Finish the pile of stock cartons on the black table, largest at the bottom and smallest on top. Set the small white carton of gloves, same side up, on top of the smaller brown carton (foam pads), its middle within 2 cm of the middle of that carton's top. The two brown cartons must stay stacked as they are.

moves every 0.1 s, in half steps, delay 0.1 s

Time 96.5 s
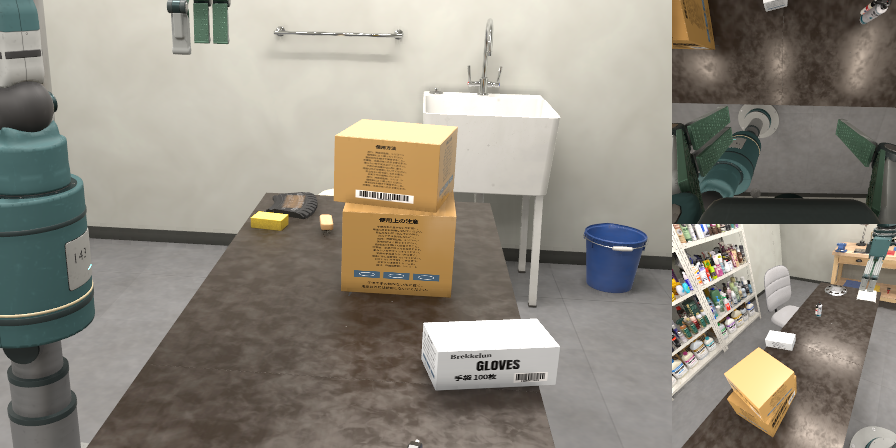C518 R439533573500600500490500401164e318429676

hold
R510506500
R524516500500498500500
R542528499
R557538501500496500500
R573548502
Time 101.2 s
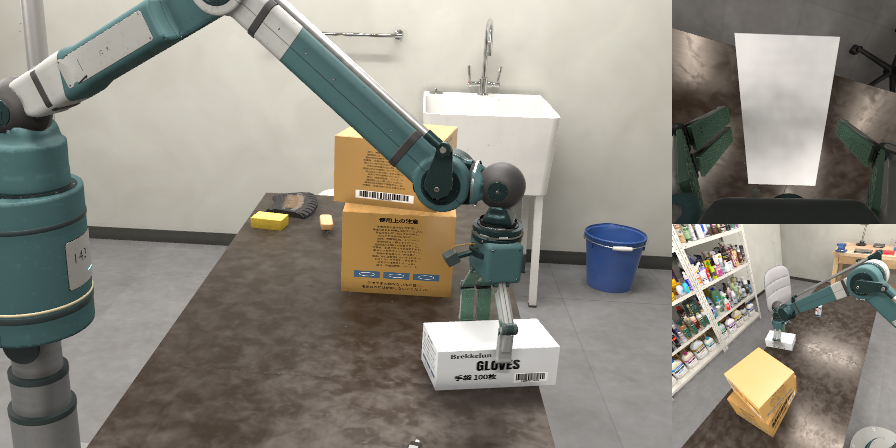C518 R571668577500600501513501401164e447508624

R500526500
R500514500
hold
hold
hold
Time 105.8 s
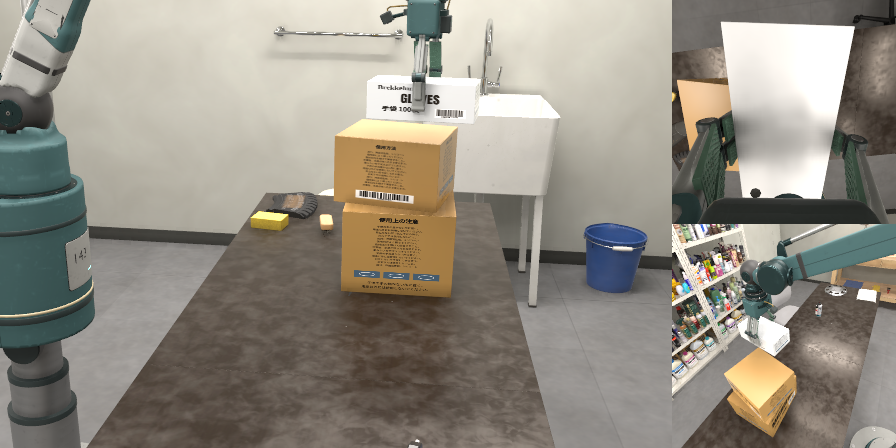C518 R543568672501600499476499403117e390445670

R472508604504508501500
R478518599504508501500
R480524586502506502500
R480528574
R485526557502502500500
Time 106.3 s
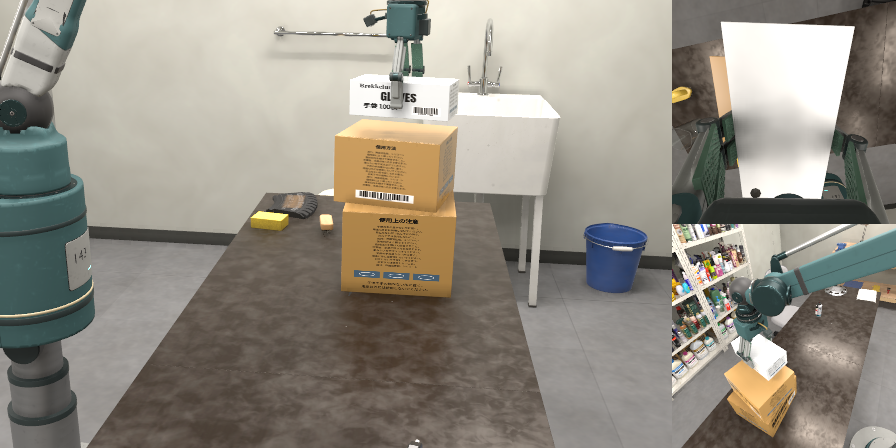C518 R535573698501600499469499405117e386443678

R491522542
R494516527
R497514519
R497508509
hold
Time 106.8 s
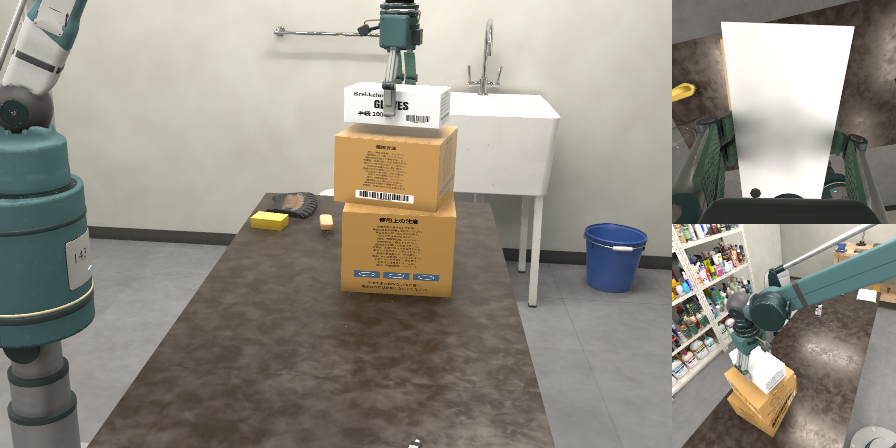C518 R533579707501600500469500405117e387443682

hold
R500496500
hold
R502500500
R504506501
R506508501
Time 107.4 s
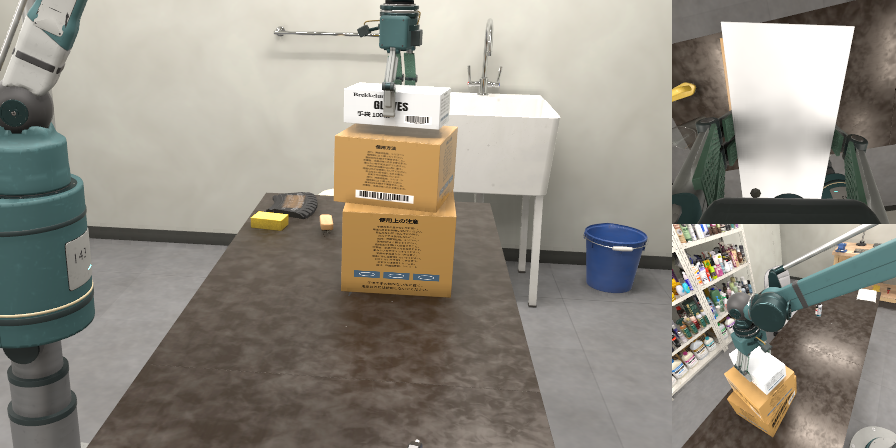C518 R533579707501600500469500405117e387443682

R506508501
R504508499
R502508500
R500508498
R500510498
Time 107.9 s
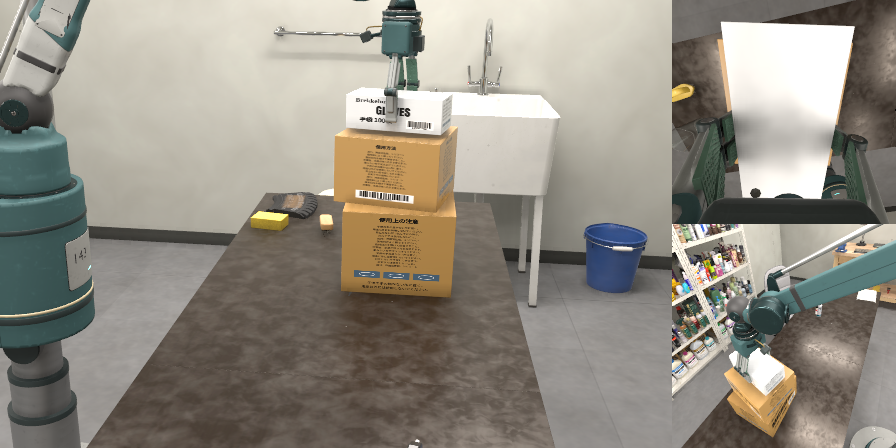C518 R534582707501600500469500405117e389445682

R498510500
R498508500
R500508498
R500512500
R500516502
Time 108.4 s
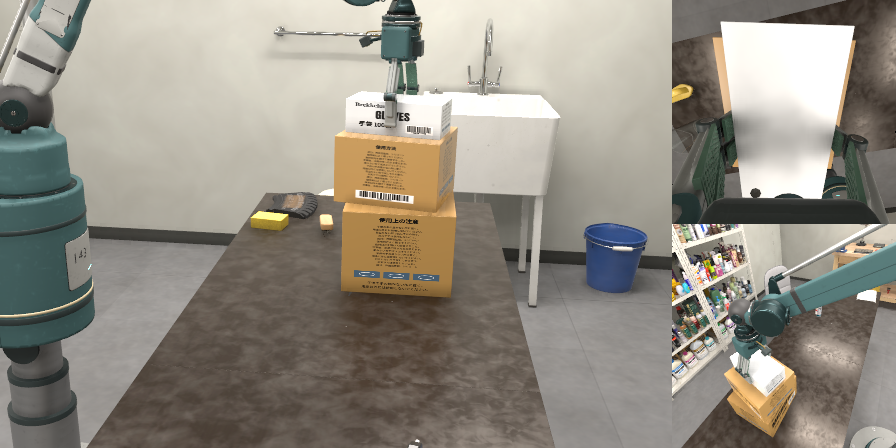C518 R534585707501600501468501405118e390445682

R502496502502500500500
hold
R500494498502498500500
hold
R498496500
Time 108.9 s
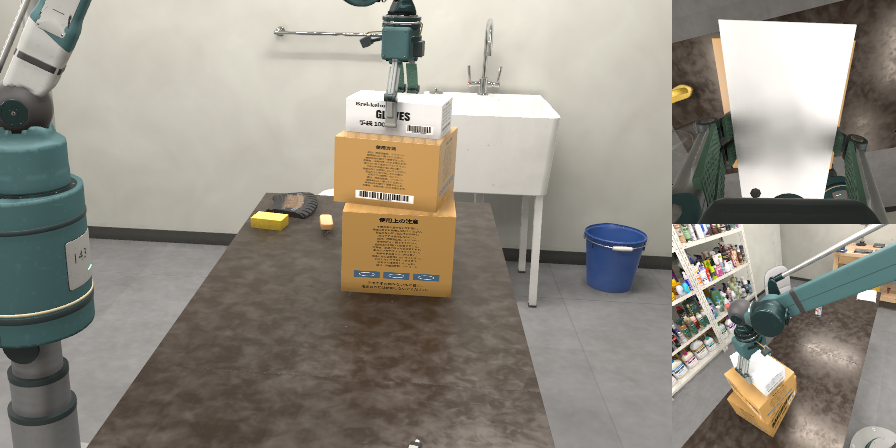C518 R534585707501600501468501405117e390445682

hold
R500498500500500500540
R500498500500500500540
R500498500500500500540
R500498500500500500540
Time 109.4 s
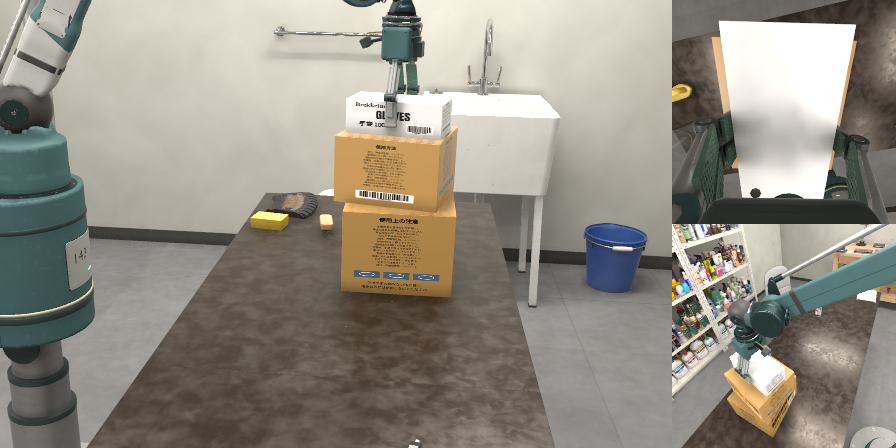C518 R534585707501600500469500405128e390445682

R500500500500500500527
R500500500
hold
hold
hold
